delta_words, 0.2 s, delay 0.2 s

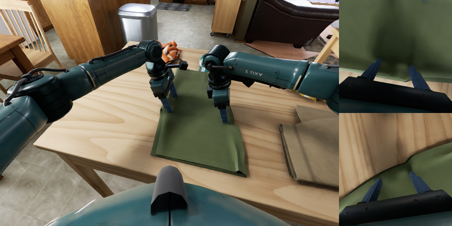R 203 435 403, 33 94 -9, -25 0 -97, 75. L 10 437 452, 34 94 -8, -25 0 -97, 75. Base. Head 0 48. Camera 1260, 0 74 67, 100 0 0

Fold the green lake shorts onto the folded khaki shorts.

R right 2 down 7 L right 3 down 6 B500500500 E500500
